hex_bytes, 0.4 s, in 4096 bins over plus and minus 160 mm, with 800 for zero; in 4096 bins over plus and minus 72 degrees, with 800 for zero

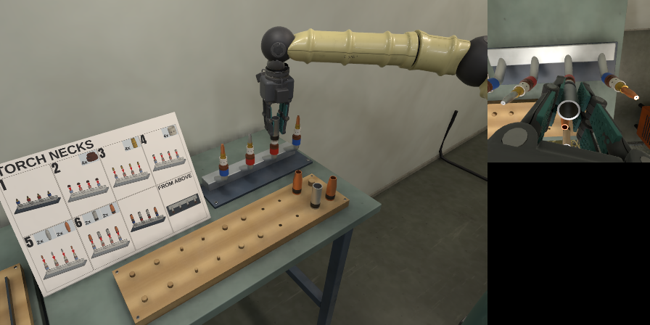R 82 487 865, 0 100 0, 96 0 26, 23. Camera 643, -1 58 81, 100 2 0

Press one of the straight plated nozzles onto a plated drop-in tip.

8078038F88008007FFEA0
